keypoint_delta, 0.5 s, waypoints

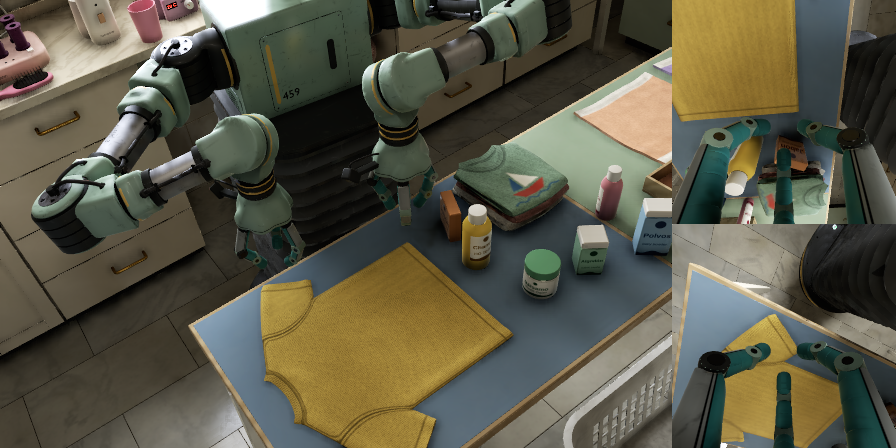R -201 794 751, 0 100 0, 87 0 50, 35, tips 0 -26 146, 22 13 147, -22 13 147. L 21 756 798, 1 100 0, -86 0 51, 36, tips 0 26 147, 22 -13 146, -22 -13 146. Base. Camera 1704, -9 70 71, 99 12 0

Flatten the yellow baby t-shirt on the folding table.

R503531504498501496504500503t500500500i500500500m500500500 L480569520513499520485499478t500500500i500500500m500500500
